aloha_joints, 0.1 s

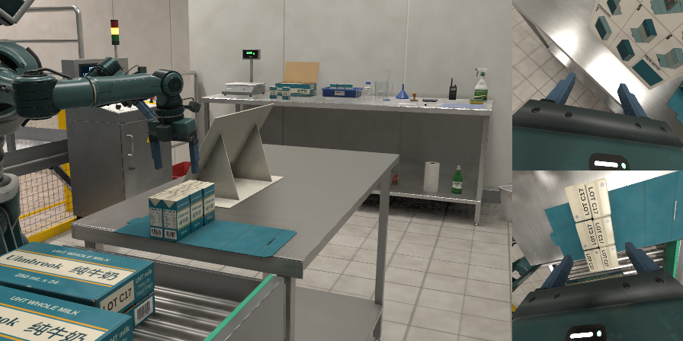R joints 81 72 -79 96 -90 86 -23, 467 -394 174, 9 10 -99, 73 -68 0, 96. L joints 60 48 -53 127 47 -90 -126, 488 169 230, 63 -10 -77, -17 -99 0, 78. Torso joints 506. Base. Camera 228 -1713 471, 31 92 -23, 95 -32 0
[1.043, 0.837, -0.933, 2.214, 0.822, -1.573, -2.198, 0.71, 1.420, 1.249, -1.386, 1.672, -1.562, 1.492, -0.403, 0.87, 0.506, 0.000, 0.000, 0.000]

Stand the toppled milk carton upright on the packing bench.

[1.043, 0.837, -0.932, 2.214, 0.823, -1.572, -2.198, 0.71, 1.423, 1.182, -1.384, 1.638, -1.568, 1.500, -0.423, 0.87, 0.506, 0.003, 0.002, -0.038]
